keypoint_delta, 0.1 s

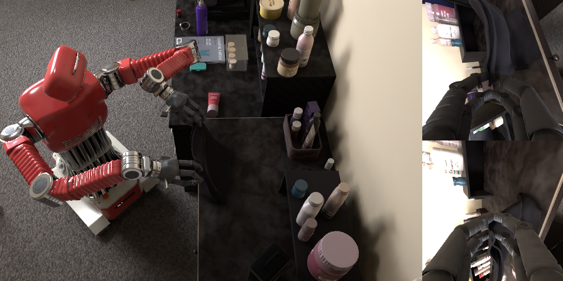R -51 1116 607, 87 48 11, -48 88 -6, 0, tips 18 -3 147, 18 7 148, -18 7 148, -18 -10 148. L -49 1116 842, 75 51 -43, -44 86 26, 1, tips 19 7 147, 18 -11 147, -18 -5 147, -18 4 147. Camera 1300, 0 83 56, 100 0 0

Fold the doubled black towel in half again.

R504467507499502500494509499t500525484i500462474m500460472r500540474 L501470505502498503498506505t499473483i500539476m500535476r500465475
